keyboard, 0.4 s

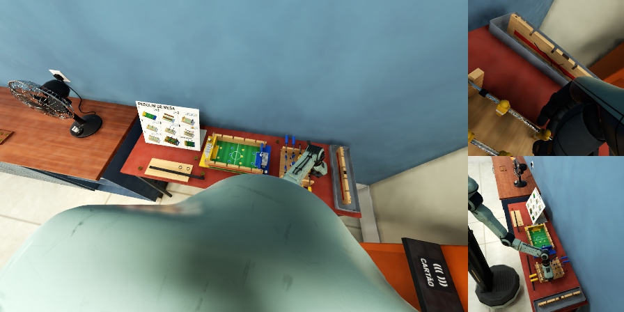R 482 924 382, -17 99 4, 97 17 -19, 22, tips 19 35 149, 31 77 150, 8 77 150, -13 49 80. Base. Head 20 62. Camera 985, 0 88 47, 100 0 0

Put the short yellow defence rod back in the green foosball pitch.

> x12 thumb 0 6 0 index 0 -6 0 middle 0 -7 0
